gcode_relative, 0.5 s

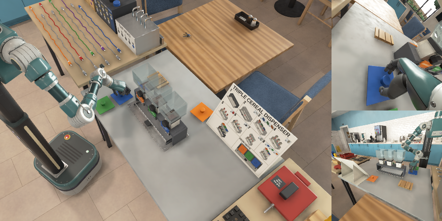R 421 -299 34, 0 0 -100, 70 -71 0, 48, tips 15 18 124, 23 81 126, 6 81 125, -10 40 66, -21 39 59. Base. Camera -283 -1125 1320, 48 33 -82, 57 -82 0

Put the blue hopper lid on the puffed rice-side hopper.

G91 G1 X-0.7 Y0.4 Z-3.7 A0.0 B0.0 C0.0 S35.5
M100 (thumb) 1.1 10.4 -1.5
M100 (index) -0.4 -5.0 -1.0
M100 (middle) -0.1 -3.9 -0.8
M100 (ring) -0.1 -0.1 -2.2
M100 (little) -0.3 0.0 -1.6
